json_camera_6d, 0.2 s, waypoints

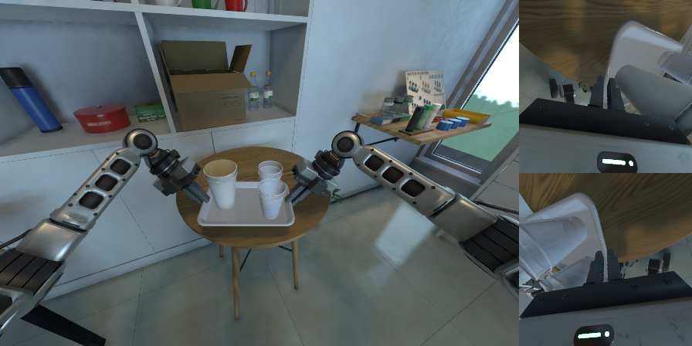R 92 78 503, -55 68 48, 84 45 32, 8. L -163 76 501, 54 69 48, 84 -45 -31, 8. Base. Head 0 35. Camera 471, 0 -82 -57
{"right": {"position": [0.092, 0.078, 0.503], "rotation": [-0.001, -0.576, 0.817, 0.837, 0.446, 0.316], "gripper": 0.008}, "left": {"position": [-0.163, 0.076, 0.501], "rotation": [-0.006, -0.572, 0.820, 0.840, -0.448, -0.307], "gripper": 0.008}, "base": [0.000, 0.000, 0.000], "head": [-0.001, 0.611]}

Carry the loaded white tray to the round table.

{"right": {"position": [0.092, 0.078, 0.502], "rotation": [-0.001, -0.577, 0.817, 0.838, 0.446, 0.316], "gripper": 0.006}, "left": {"position": [-0.163, 0.076, 0.501], "rotation": [-0.007, -0.572, 0.820, 0.840, -0.448, -0.306], "gripper": 0.007}, "base": [0.013, 0.000, -0.001], "head": [0.001, 0.611]}
